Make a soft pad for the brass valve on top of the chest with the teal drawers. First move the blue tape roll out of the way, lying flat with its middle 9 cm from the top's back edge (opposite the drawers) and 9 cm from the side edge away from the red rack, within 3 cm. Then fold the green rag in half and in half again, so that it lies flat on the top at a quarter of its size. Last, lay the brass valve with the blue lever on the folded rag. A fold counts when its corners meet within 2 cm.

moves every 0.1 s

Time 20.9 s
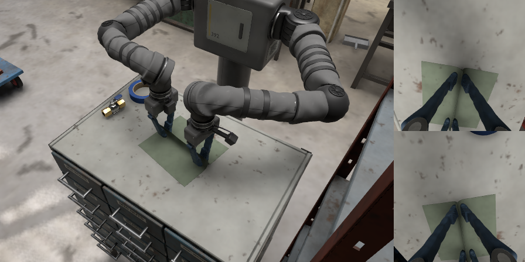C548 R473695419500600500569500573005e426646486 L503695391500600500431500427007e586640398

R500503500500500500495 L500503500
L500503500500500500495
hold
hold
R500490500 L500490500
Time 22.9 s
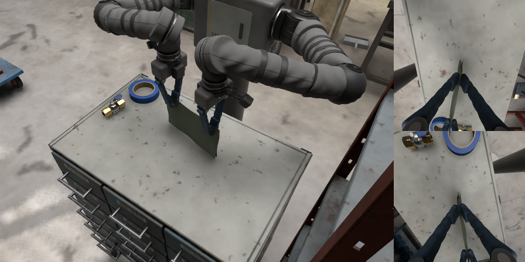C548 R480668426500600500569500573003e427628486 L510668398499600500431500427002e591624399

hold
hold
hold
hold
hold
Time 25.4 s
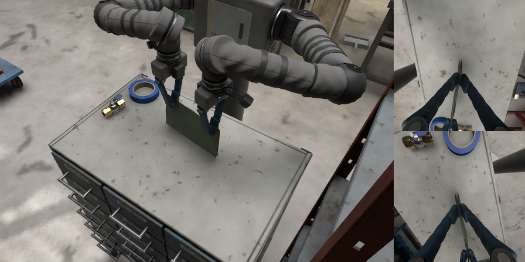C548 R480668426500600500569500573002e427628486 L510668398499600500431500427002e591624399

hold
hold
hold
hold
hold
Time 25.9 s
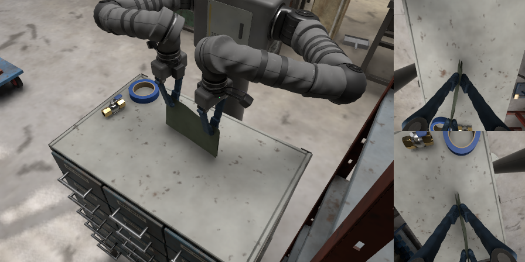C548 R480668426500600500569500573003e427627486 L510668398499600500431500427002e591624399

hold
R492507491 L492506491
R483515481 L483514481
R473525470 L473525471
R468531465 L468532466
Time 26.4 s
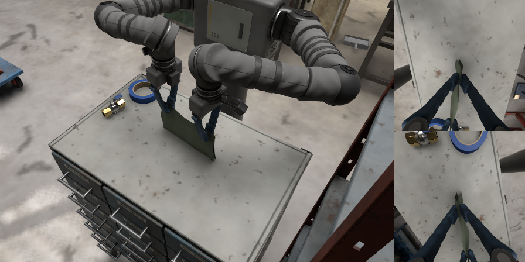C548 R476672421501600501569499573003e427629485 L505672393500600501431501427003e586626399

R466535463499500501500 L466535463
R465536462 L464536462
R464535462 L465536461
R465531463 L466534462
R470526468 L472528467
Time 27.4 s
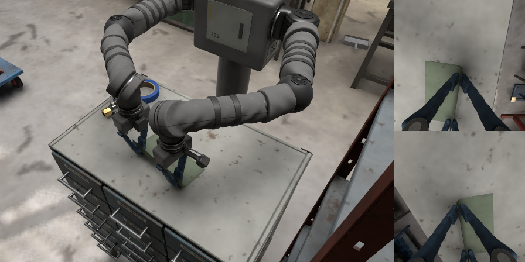C548 R455692399500600500569500573003e435637479 L484692371500600500431500427002e562634401

hold
R498500499 L498500498
R496500497500500500540 L496500496500500500540
R494500494500500500540 L494500494500500500540
R493500493500500500540 L494501493500499500540
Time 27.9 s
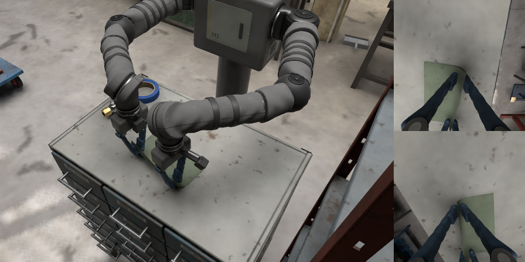C548 R453692397500600500569500573014e436637479 L483692369499600501431500427021e560634401

R494500493500500500540 L493500493500500500540
R495500494500500500524 L494500494
R497500495 L496500495
hold
L499500499
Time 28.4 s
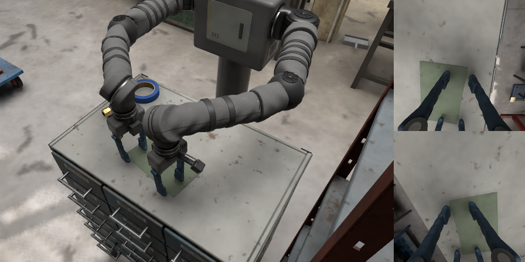C548 R452692395500600501569499573050e438636477 L481692367500600501431500427050e556634403

hold
hold
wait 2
R501486500 L501486500
R503474500500499500525 L504471499
R506471500500492500500 L517458497
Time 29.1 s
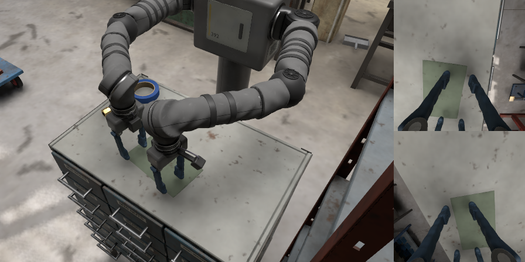C548 R452688395500600500569500573050e439634477 L481688367499600500431500427050e557632403

R508481499500485500500 L533456495
R509492498500479500500e506496497 L549460492
R511497497500477500500 L558464490
R512499498500476500500 L562468489
R512500497500476500500 L563469488
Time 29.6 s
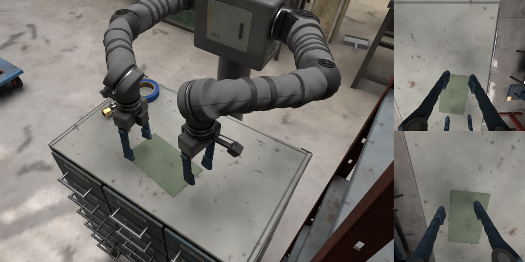C548 R456683394500600500543500590075e441631476 L503670363499600500431499427050e575622400

R512500497500476500500 L561471489
R512501497500476500500 L557473490
R512501497500476500500 L546478492
R512501498500476500500 L534484494
R512501498500476500500 L519491497
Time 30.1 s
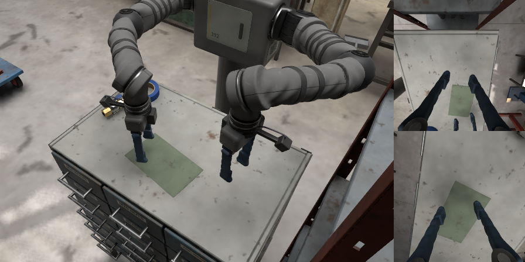C548 R461684393500600500508500600075e444629474 L524660359499600500431499427050e593616401

R512501498500476500500
R513501497500476500500
R513501497500476500500
R513501498500476500500
R512501498500476500500
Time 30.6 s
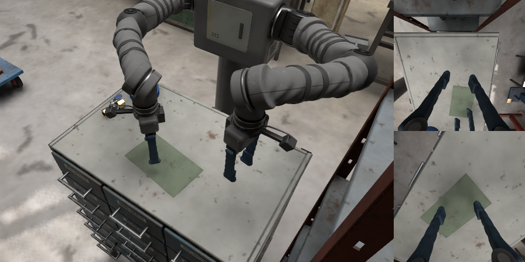C548 R467684392500600500472500596075e447628473 L525660359499600500431500427050e594615401

R512500498500477500500
R512500497500477500500
R513500497500476500500
R512500497500476500500
R512500498500478500500
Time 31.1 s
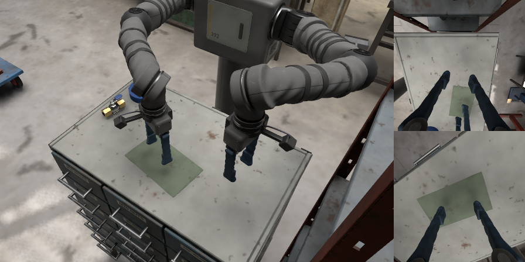C548 R472684391500600500440499580075e451627471 L525660359500600500431500427050e594615401

R510500498500481500500
R507501499500485500500
R505501499500490500500
hold
hold
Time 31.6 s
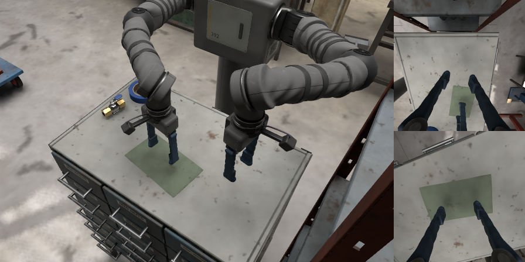C548 R475685391499600500427499568075e453626471 L525660359500600500431500427050e594615401

hold
R500510498500499500500
R499520497
R499527496
R499526496
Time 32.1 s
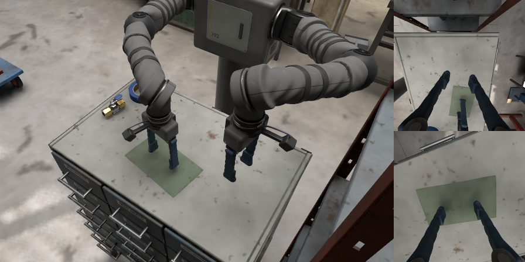C548 R475691390499600501426499568075e454630470 L525660359500600500431500427050e594615401

R500517497
hold
hold
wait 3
R500501500
R500503500
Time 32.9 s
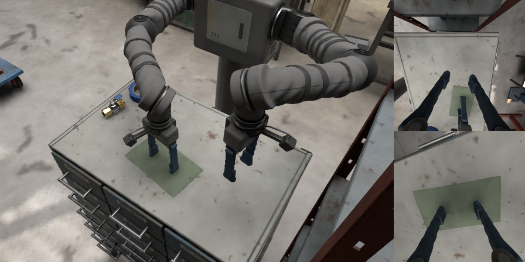C548 R475694389499600500427499568075e454632470 L525660359499600500431500427050e594615401

R500505500
R500506500
R500506500500499500500
hold
R499505500500500500490
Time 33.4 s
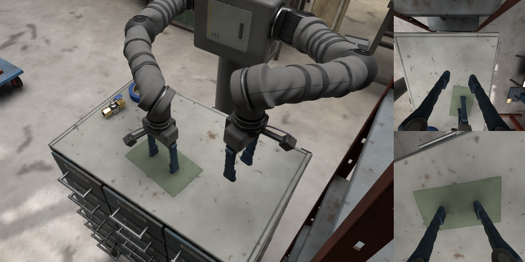C548 R475694389500600500426500567075e454632470 L525660359499600500431500427050e594615401

R499505499500500500490
R499505499500500500490
R499505499500500501490
R499505499500500501490
R499505499500500500490
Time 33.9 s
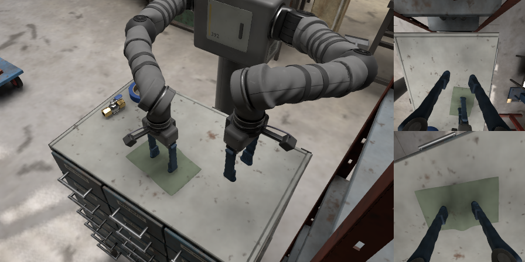C548 R474694389500600500426500568057e454632470 L525660359499600500431500427050e594615401

R499505499500500500490
R499505500500500500490
R499505500500500501490
R500504500500500501490
R500505500500500500490
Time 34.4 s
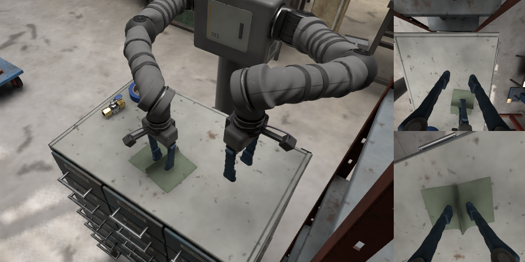C548 R474694389499600500426500568035e454632470 L525660359499600500431500427050e594615401

R500504500500500500490
R500505501501500500490
R500504500501500500490
R500504500500500500490
R500504500500500500491
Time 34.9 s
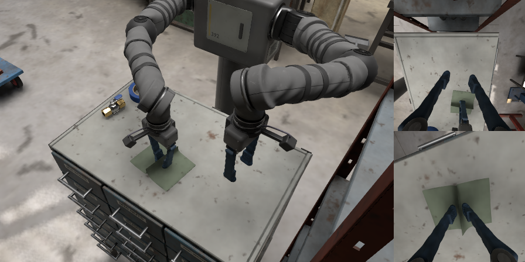C548 R474695389500600500426500568010e455633469 L525660359499600500431500427050e594615401

R500504500500500500492
hold
R500503500
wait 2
R500497500
R500489500
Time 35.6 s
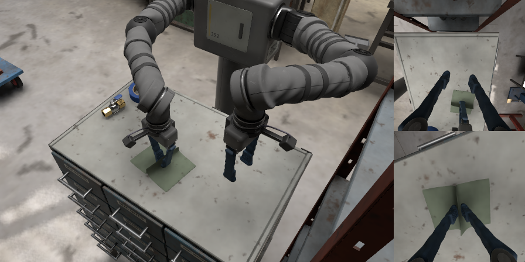C548 R474695389500600500426500568007e454633470 L525660359499600500431500427050e594615401

R501475500
R501462500
R501454500
R500454500
R500461501
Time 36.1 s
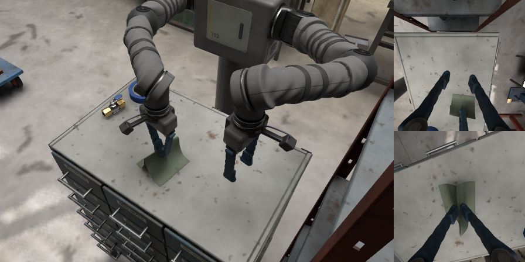C548 R474680389500600500426500568007e457624470 L525660359500600500431500427050e594615401

R500470501
R500483501
R500492500
hold
hold
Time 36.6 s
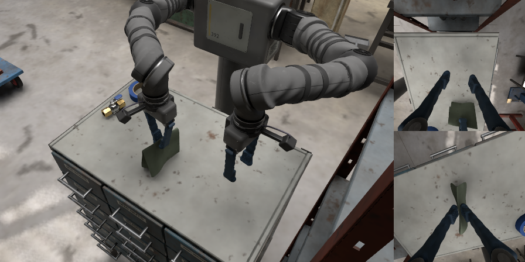C548 R474672389500600500426500568007e459619470 L525660359500600500431500427050e594615401

hold
hold
hold
hold
hold
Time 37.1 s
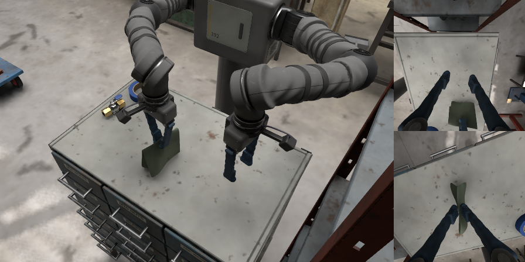C548 R474672389500600500426500568007e459619470 L525660359499600500431500427050e594615401

hold
hold
hold
hold
hold
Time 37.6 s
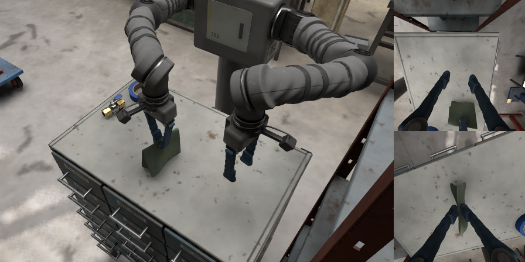C548 R474672389500600500426500568007e459619470 L525660359499600500431500427050e594615401

hold
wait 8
R495501504496500496500
R490502508492500491500
R484503513487500486500
R482504515486500484500
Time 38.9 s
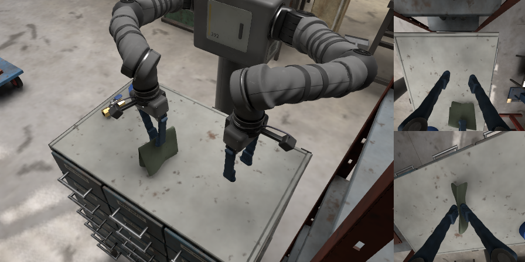C548 R471673392510599490427514567007e445622475 L525660359499600500431500427050e594615401

R478509520487500486500
R472516525491500490500
R466525530495500494500e449534539
R462531533
R459534536504500503500
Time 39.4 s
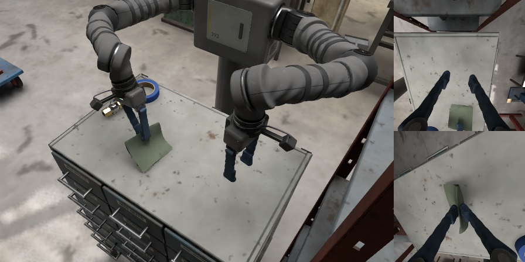C548 R458682403520596479429529565007e419635492 L525660359499600500431500427050e594615401

R459532538508500507500
R464527534509499509500
R471520527508500508500
R481512517506500506500
hold
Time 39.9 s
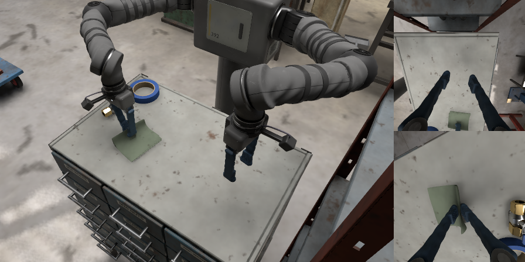C548 R445692415510599490427515567007e412636501 L525660359499600500431500427050e594615401

hold
hold
R498500502
R496500503500500500540
R494501505500500500540
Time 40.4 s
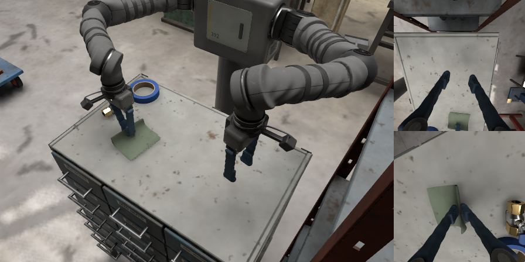C548 R444691416510599490427514567007e412636501 L525660359499600500431500427050e594615401

R493501506500500500540
R493501506500500500540
R493500506500500500526
R495500504
hold
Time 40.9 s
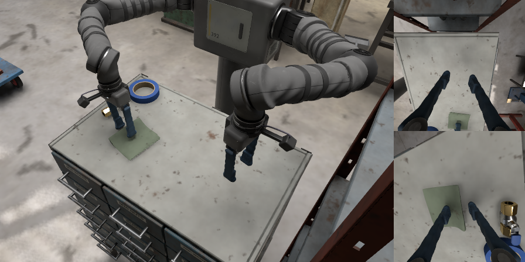C548 R441692418510599490427514567053e410636504 L525660359499600500431500427050e594615401

hold
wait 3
R497492503502500503500
R494485506505500506500
R489485510507500508500
R486493513508500508500
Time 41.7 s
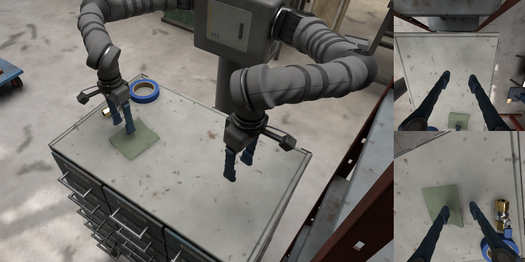C548 R440688420505600495426507567054e411631502 L525660359500600500431500427050e594615401

R487507511506500506500
R493515507
R498518502
R499515501
R499509500
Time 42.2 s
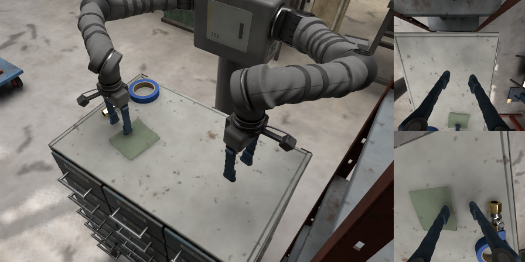C548 R437693423499600500426500567054e411631502 L525660359499600500431500427050e594615401

R500505500
hold
hold
R500493500
R500481500
R499465503
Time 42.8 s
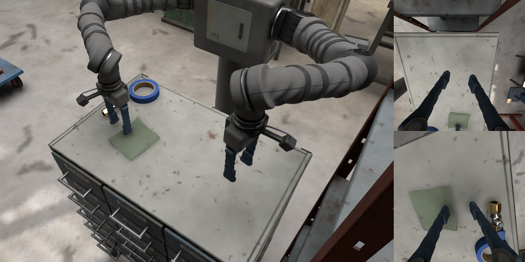C548 R437691423500600500426500567054e411630502 L525660359500600500431500427050e594615401

R497456509
R491461523500501500500
R485475537500502500500
R481489545
R480497545500502500500
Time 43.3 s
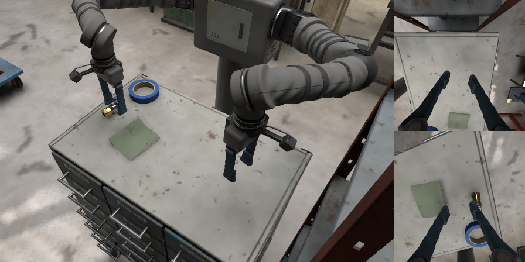C548 R433678431499600499427500568054e406622512 L525660359499600501431500427050e594615401

R484500536
R488501527e488505525
R493501515
R497501507
R499500502501501500500
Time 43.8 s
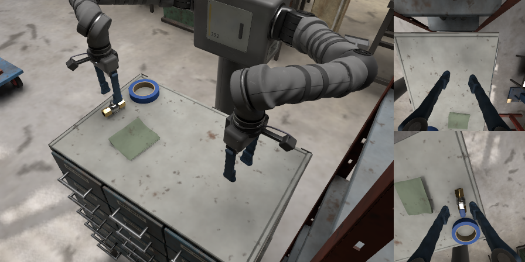C548 R428678444499600499428500569054e401624523 L525660359499600500431500427050e594615401

R500500500
hold
R500502499
R500514500500499500500
R499527501
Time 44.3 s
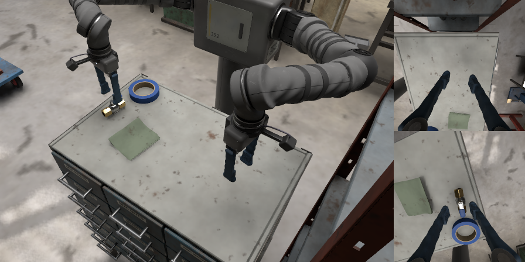C548 R428679444499600500428500570054e401624523 L525660359499600500431500427050e594615401

R499536501500498500500
R499536501
R500530501
R499523501
R499513500
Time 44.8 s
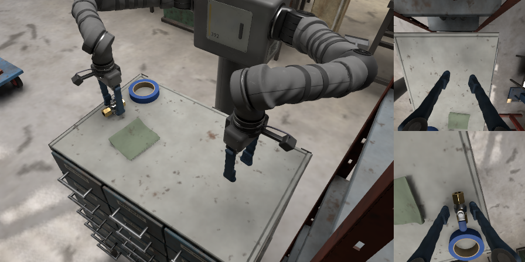C548 R427692445499600500427500569054e400632523 L525660359499600500431500427050e594615401

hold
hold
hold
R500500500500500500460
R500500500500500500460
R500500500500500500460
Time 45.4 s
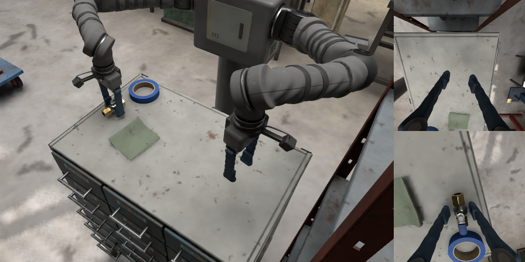C548 R427694444499600500427500569040e400633523 L525660359499600500431500427050e594615401

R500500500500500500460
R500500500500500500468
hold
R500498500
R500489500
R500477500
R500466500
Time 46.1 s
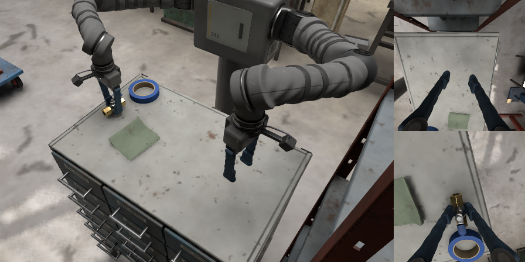C548 R427691445499600500427500569031e400631523 L525660359500600500431500427050e594615401

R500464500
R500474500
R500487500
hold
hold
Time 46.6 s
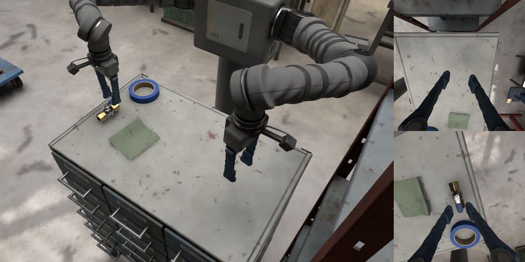C548 R427681445499600500427500569034e401626523 L525660359500600500431500427050e594615401

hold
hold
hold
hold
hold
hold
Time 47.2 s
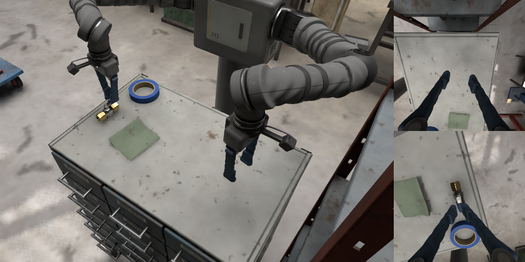C548 R427681444499600500427500569000e401626523 L525660359499600500431500427050e594615401

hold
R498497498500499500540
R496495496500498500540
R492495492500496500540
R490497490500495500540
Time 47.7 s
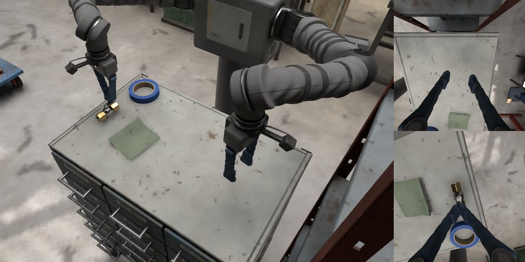C548 R426680444499600499426500568000e401625523 L525660359500600500431500427050e594615401

R489500489500495500540
R491500491500496500540
R495500495500498500515
R498500498
hold
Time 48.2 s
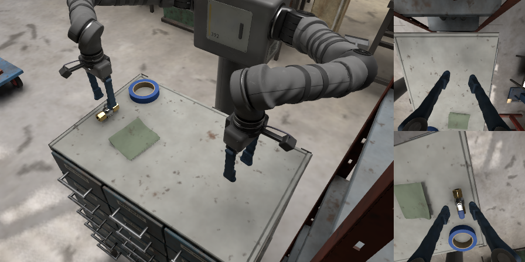C548 R423680440499600500422500563052e402624521 L525660359500600500431500427050e594615401

hold
R500512499500499500500
R500523499
R500531499500498500500
R500530499500498500500
R500524500
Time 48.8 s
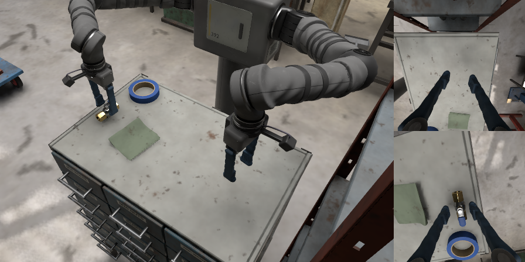C548 R423687440499600500422500562052e401629520 L525660359500600500431500427050e594615401

R500519500
R500512500
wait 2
R500500500
hold
R500500500500500500460
R500500500500500500460
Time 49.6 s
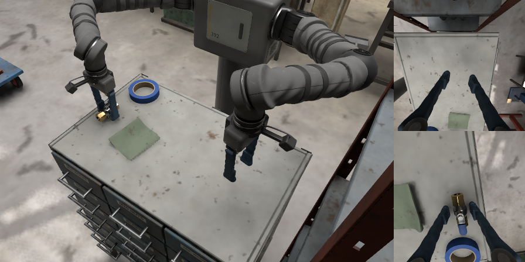C548 R423694440499600500421500561052e401631520 L525660359499600500431500427050e594615401

R500500500500500500460
hold
R500500500500500500460
R500500500500500500490
R500498500500500500490
R500489500500500500490
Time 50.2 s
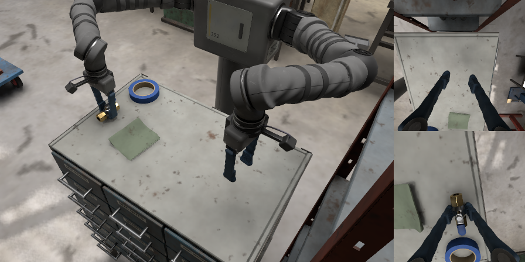C548 R423694440499600500421500561031e401631520 L525660359499600500431500427050e594615401

R500477500
R500466500
R500463501
R500473500
hold
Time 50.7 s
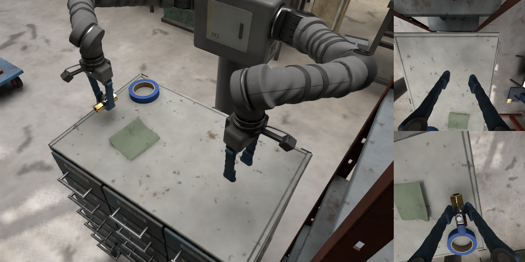C548 R423682440499600499421500561031e402625521 L525660359500600500431500427050e594615401

R500496500
hold
hold
R500499500
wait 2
R509499491500501500500
R520499481500502500500
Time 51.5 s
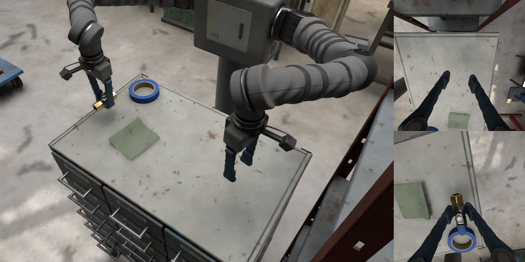C548 R422681440499600500421500561031e402624520 L525660359500600500431500427050e594615401

R533499467500504500500
R542499459500505500500
R547499455499506500500
R547501455499506500500
R538511463499505500500
